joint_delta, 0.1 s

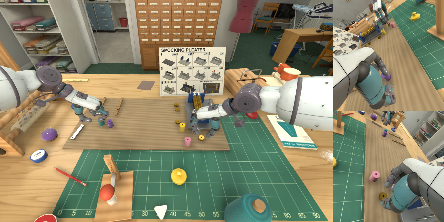R joints 114 59 -110 113 88 -36 -7, 642 -166 62, 0 0 -100, 50 87 1, 30, tips 22 32 153, 33 83 155, 9 83 154. L joints 112 63 -106 91 125 -56 -69, 699 338 74, 1 1 -100, -15 99 0, 14, tips 25 -34 133, 26 -83 135, 9 -54 93. Torso joints 491. Base. Head 0 41. Camera 193 0 584, 75 0 -66, 0 -100 0

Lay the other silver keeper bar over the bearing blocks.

R499500499499501500499499t500500500i500500500m501500500 L484501510427543401351501t500500500i501500500m500500499 B500500500 E500501
